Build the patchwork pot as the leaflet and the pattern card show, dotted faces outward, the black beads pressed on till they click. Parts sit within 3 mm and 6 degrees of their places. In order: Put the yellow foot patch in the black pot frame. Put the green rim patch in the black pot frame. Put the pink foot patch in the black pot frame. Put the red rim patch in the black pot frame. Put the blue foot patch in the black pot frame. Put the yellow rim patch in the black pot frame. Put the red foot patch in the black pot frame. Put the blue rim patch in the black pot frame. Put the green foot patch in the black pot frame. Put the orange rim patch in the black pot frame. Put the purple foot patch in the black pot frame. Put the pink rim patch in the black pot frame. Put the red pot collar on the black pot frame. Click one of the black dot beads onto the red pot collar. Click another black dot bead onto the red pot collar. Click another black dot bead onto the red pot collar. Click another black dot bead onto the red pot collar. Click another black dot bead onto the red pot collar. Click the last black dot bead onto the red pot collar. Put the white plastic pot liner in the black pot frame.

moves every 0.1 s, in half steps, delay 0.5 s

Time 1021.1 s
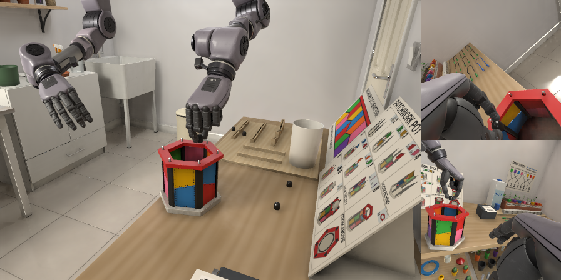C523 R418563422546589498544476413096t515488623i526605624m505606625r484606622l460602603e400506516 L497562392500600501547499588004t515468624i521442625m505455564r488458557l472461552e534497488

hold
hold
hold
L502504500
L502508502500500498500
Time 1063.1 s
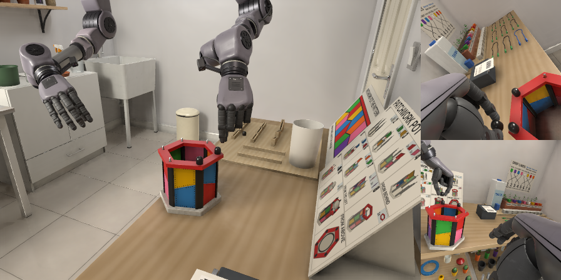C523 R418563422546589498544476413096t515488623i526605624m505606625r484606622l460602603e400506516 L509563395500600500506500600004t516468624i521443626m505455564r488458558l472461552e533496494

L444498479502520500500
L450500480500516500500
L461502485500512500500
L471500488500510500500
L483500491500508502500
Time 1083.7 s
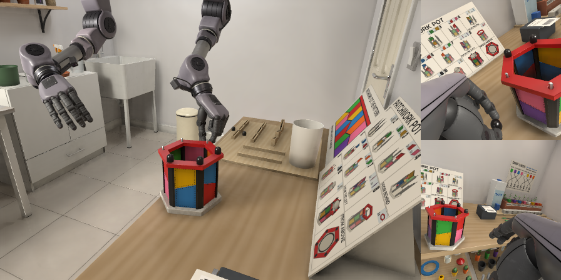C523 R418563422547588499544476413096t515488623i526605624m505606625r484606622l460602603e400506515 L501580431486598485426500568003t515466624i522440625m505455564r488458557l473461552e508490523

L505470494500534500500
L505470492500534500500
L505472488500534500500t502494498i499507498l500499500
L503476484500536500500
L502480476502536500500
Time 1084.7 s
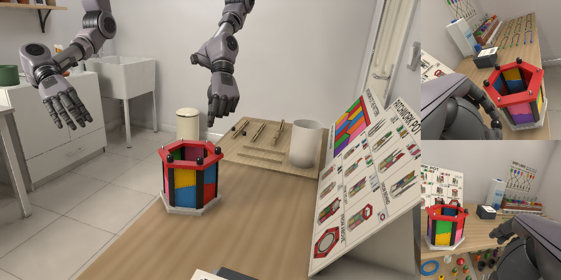C523 R418563422547589499544476413096t515488623i526605624m505606625r484606622l460602603e400506516 L504564428480598497485500599003t515466624i522441625m505455564r488458557l472460552e531482523

L495502468500534500500
L497504470500530500500
L498504474500524500500
L498502478500514500500
L499502484
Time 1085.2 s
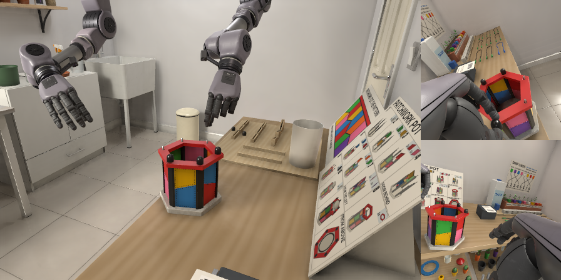C523 R418563422546589498544476413096t515488623i526605624m505606625r484606622l460602603e400506516 L503562421480598503514500599003t515466624i522441625m505455564r488458557l472460552e540483513

L499500490
hold
L500500500
hold
hold
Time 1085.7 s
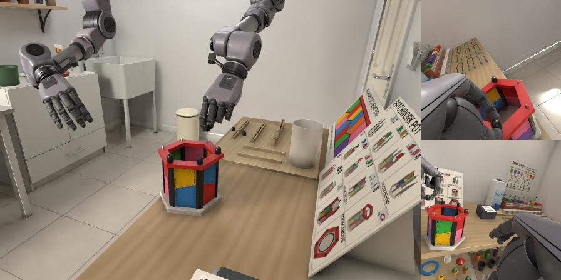C523 R418563422546589498544476413096t515488623i526605624m505606625r484606622l460602603e400506516 L502563413482598508538500592003t515466624i522441625m505455564r488458557l472460552e548484501

L500502500
L500504502
L500506502500500502500
L500508500
L500508500
L500508500498500502500
L502508500
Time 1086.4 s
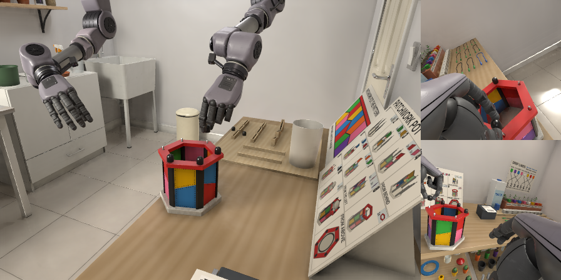C523 R418563422546589499544476413096t515488623i526605624m505606625r484606622l460602603e400506516 L502564412482598508538500592003t515466624i522441625m505455564r488458557l472460552e547484500

L502506500
L500506500
L498506500
L500504500
L500504500
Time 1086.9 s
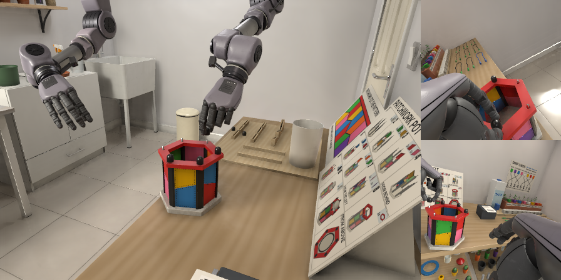C523 R418563422546589499544476413096t515488623i526605624m505606625r484606622l460602603e400506516 L502566412480598507538501592003t515466624i522441625m505455564r488458557l472460552e547485500

L502506500
L500506500
L500504500
hold
hold
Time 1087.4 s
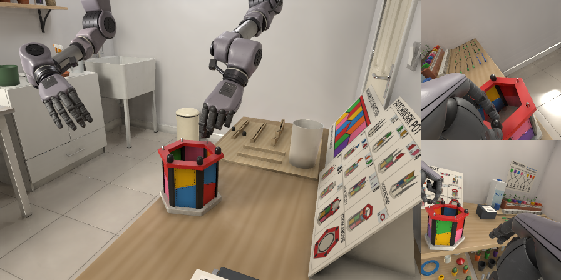C523 R418563422546589499544476413096t515488623i526605624m505606625r484606622l460602603e400506516 L502567412480598507538501592003t515466624i522441625m505455564r488458557l472460552e546486500

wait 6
L500502500
hold
L500502500
L500502500
L500504500
hold
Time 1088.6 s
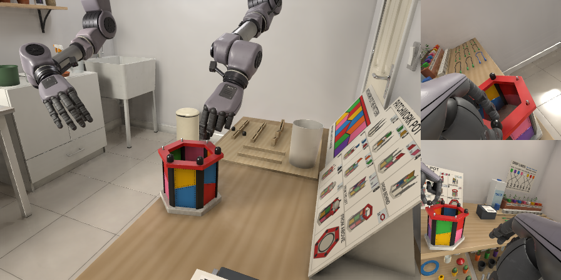C523 R418563422546589499544476413096t515488623i526605624m505606625r484606622l460602603e400506516 L502568412480598507538501592003t515466624i522441625m505455564r488458557l472460552e545486500

L500502500
L502504500
L500504500
L500504500
hold
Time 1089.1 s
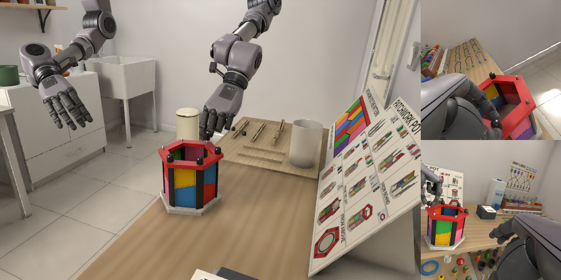C523 R418563422546589499544476413096t515488623i526605624m505606625r484606622l460602603e400506516 L502569412480598507538501592003t515466624i522441625m505455564r488458557l472460552e545486500

L500502500
L500502500
L500502500
L500502500
L500502500
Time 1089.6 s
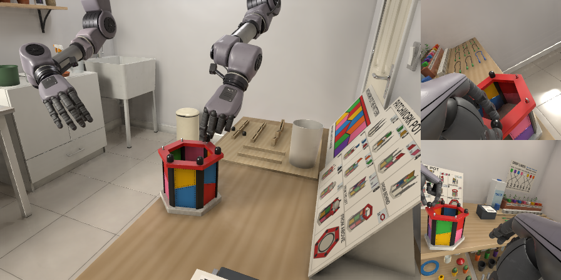C523 R418563422546589499544476413096t515488623i526605624m505606625r484606622l460602603e400506516 L502570412480598507538501592003t515466624i522441625m505455564r488458557l472460552e544487500

L500502500
L500504500
hold
L500502500
L500502500
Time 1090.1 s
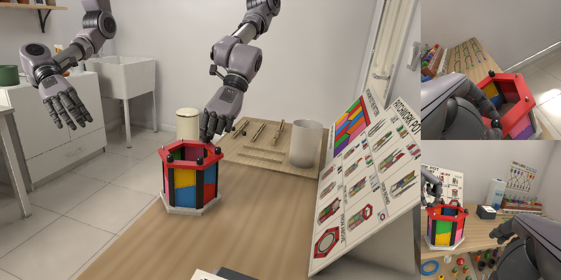C523 R418563422546589499544476413096t515488623i526605624m505606625r484606622l460602603e400506516 L502571412480598507538501592003t515466624i522441625m505455564r488458557l472460552e544487500

hold
hold
hold
hold
L500504500
